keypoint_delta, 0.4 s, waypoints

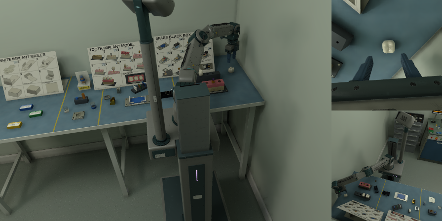R 376 922 1654, 1 100 0, 67 0 74, 58. Base. Camera 1032, -6 63 77, 100 10 0

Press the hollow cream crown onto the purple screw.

R503540504503500498495500505 B500500500
